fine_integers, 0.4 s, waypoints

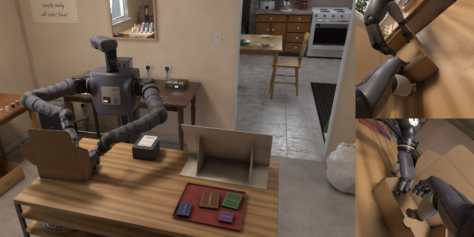R 589 -13 86, 32 13 -94, 75 57 33, 46, tips 15 17 125, 21 77 126, 4 77 126, -13 77 121, -28 80 110. L 610 78 16, 4 -6 -100, -3 100 -6, 18, tips 16 -41 122, 21 -73 125, 4 -73 125, -13 -73 121, -28 -72 110. Base. Camera 1845 807 945, -88 -20 -43, -21 98 -3
58870,-1328,8646,12983,25799,3868,4586,1466,1655,12494,2065,7743,12580,368,7739,12551,-1288,7731,12128,-2780,7982,10963,60967,7787,1574,-439,31043,-959,1753,1562,-4086,12220,2073,-7332,12496,407,-7347,12506,-1279,-7316,12097,-2785,-7166,10954,0,0,0

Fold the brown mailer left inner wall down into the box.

55925,2577,11428,12845,23174,6734,4563,1453,1635,12494,2061,7684,12592,370,7735,12555,-1286,7734,12125,-2786,7996,10962,61006,7782,1428,-467,31009,-860,246,1946,-6628,10901,2032,-5696,12123,399,-6549,12234,-1262,-6990,12023,-2696,-7079,10951,0,0,0
